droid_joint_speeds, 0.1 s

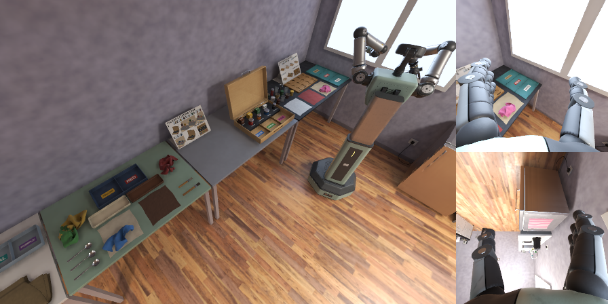R joints 139 10 -145 102 -81 34 160, 504 -304 491, -10 -56 -82, 99 -17 0, 126, tips 0 -76 145, 23 74 147, 0 74 147, -23 74 147. L joints 153 25 -130 131 -74 -39 -69, 616 198 692, 97 17 -17, 18 -98 0, 126, tips 0 76 145, 23 -74 147, 0 -74 147, -23 -74 147. Torso joints 922. Base. Camera -1930 537 1618, 58 28 -76, 43 -90 -1

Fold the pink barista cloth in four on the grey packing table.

[0.00, 0.01, 0.00, 0.01, 0.00, 0.00, 0.00, 0.00, 0.000, 0.000, 0.000, 0.000, 0.000, 0.000, 0.000, 0.000, 0.000, 0.000, 0.000, 0.000, 0.00, -0.01, 0.00, 0.00, -0.01, 0.00, 0.01, 0.00, 0.000, 0.000, 0.000, 0.000, 0.000, 0.000, 0.000, 0.000, 0.000, 0.000, 0.000, 0.000, 0.000, 0.225, 0.066, 0.55]
